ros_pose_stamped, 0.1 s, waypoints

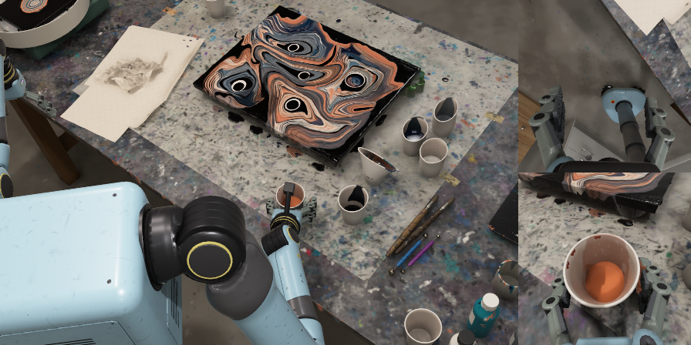R 404 -372 830, 80 -17 -57, -24 -97 -4, 87. L 615 241 1045, 0 0 -100, 0 -100 0, 104. Camera -434 -358 2124, 59 4 -81, -9 -99 -11
right_pose: {position: {x: 0.4041, y: -0.3721, z: 0.8300}, orientation: {x: 0.879, y: -0.116, z: 0.462, w: 0.038}}
right_gripper: {position: 0.0869}
left_pose: {position: {x: 0.6149, y: 0.2413, z: 1.0454}, orientation: {x: -1.000, y: 0.000, z: 0.000, w: 0.000}}
left_gripper: {position: 0.1040}

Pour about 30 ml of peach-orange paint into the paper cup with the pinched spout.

right_pose: {position: {x: 0.4000, y: -0.3718, z: 0.8340}, orientation: {x: 0.879, y: -0.123, z: 0.460, w: 0.041}}
right_gripper: {position: 0.0878}
left_pose: {position: {x: 0.6147, y: 0.2410, z: 1.0451}, orientation: {x: -1.000, y: 0.000, z: 0.000, w: 0.000}}
